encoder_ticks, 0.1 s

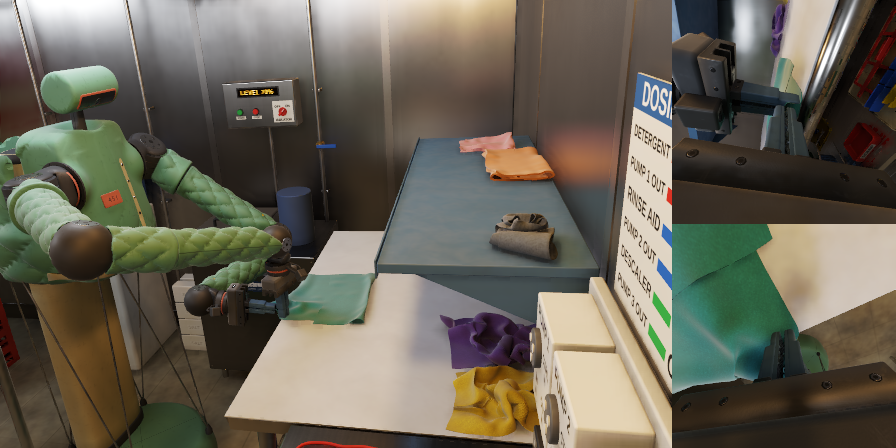R joints 93 39 -109 109 -94 73 -101, 721 -129 914, 0 -1 -100, -15 -99 1, 4. L joints 52 15 -90 111 -33 -104 -3, 687 -130 923, 98 14 -10, -10 -1 -99, 2. Torso joints 715. Base. Camera 1308 -1341 1646, -30 89 -34, 95 30 -8
3110,2496,803,3288,979,2878,895,4,2640,2213,1024,3313,1671,868,2015,2,715,0,0,2048

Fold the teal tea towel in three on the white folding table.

3108,2496,802,3289,979,2876,898,7,2642,2213,1025,3310,1671,876,2019,0,715,0,0,2048
